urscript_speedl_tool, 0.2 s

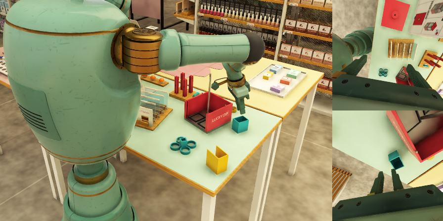R 303 702 1166, 25 97 4, -19 1 98, 22. L -171 504 1245, 0 100 0, 62 0 78, 110. Base. Camera 831, 0 52 85, 100 0 0

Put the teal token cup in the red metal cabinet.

speedl(in_tool([-0.026, 0.045, 0.095, -0.24, -0.03, -0.91]), a=5) # right
rq_move(204) # right
speedl(in_tool([0.000, 0.000, 0.000, 0.00, 0.00, 0.00]), a=5) # left
rq_move(0) # left
set_base([0.000, 0.000, 0.00])
